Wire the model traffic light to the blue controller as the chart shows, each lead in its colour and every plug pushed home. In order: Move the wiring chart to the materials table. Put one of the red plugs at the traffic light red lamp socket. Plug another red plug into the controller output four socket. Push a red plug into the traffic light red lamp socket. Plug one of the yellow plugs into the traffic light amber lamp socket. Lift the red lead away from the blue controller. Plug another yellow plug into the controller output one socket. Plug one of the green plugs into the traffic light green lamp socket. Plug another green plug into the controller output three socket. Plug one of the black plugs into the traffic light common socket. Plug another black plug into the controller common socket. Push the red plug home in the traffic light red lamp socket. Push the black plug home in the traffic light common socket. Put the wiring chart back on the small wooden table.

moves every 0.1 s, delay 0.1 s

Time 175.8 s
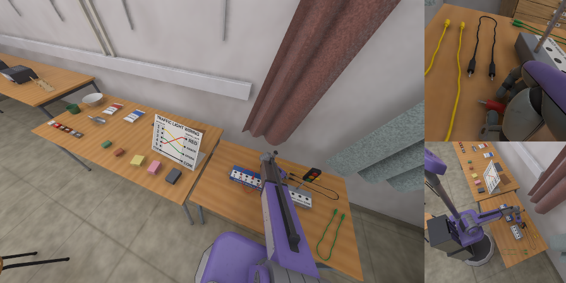C549 R620730371530592526566500425008t518529604i518567605m506536586r491531578l482532570e579674355 E523549

R501502500
hold
R501501499
hold
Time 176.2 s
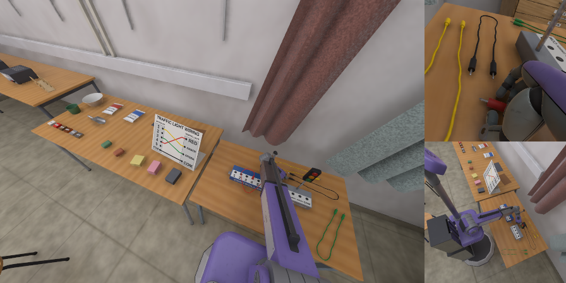C549 R620731372530592526566500425008t518529604i518567605m506536586r491531578l482532570e579675355 E523549

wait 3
R500500499
hold
hold
Rt500503500i500497500
Rt500505500i500495500
hold
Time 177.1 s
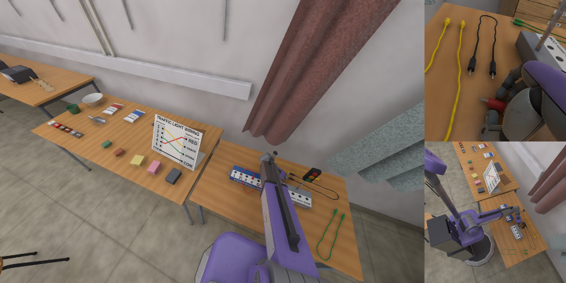C549 R620731371530592526566500425006t518530604i518566605m506536586r491531578l482532570e579676355 E523549

Ri501495499
Ri501495499
Rt500501500i501495499
Rt500502500i501495499
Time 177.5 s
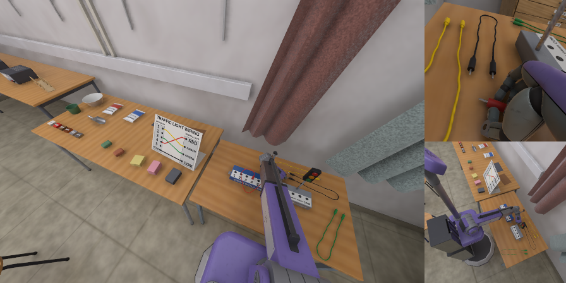C549 R620731371530592526566500425000t518534604i519560604m506536586r491531578l482532570e579676355 E523549

Rt500500499i500499499
Rt500503498i500496498m500500498r500499497l501500498
Rt500504497i500495497m500498496r500499496l501499496
R500500500m500498496r500499496l502499496
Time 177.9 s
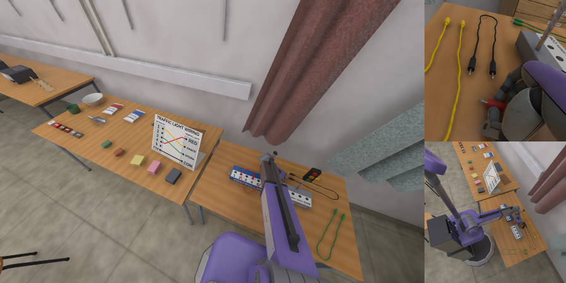C549 R620731371530592526566500425000t518534604i519558604m506536585r491531577l482532569e579676355 E523549

R500501499t500504498m500498496r500499496l502499496
Rm500498496r500499496l502500496
Ri501495498m500499496r500499496l501499496
Rm500499496r500499496l501499496
